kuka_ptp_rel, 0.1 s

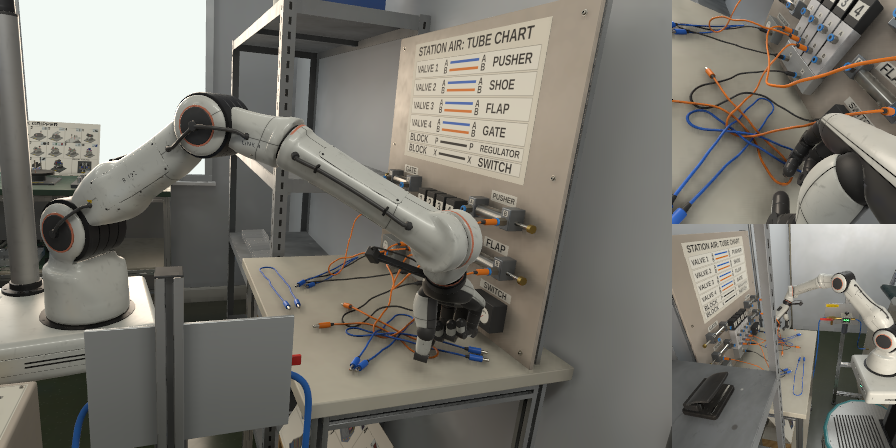R joints 46 47 67 17 81 -121, 617 -384 879, -3 3 -100, 81 59 -1, 10, tips 24 45 155, 25 90 156, 9 62 105, -14 57 94, -30 56 84. Torso joints 469. Base. Camera 74 -988 1311, 46 85 -24, 88 -46 8

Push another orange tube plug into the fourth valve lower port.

PTP_REL {A1 -0.09, A2 0.09, A3 0.00, A4 0.09, A5 -0.15, A6 0.06}
GRIP(4.1)
SET_thumb({thumb_x 0.0, thumb_y 1.0, thumb_z 0.0})
SET_index({index_x 1.0, index_y -3.0, index_z 0.0})
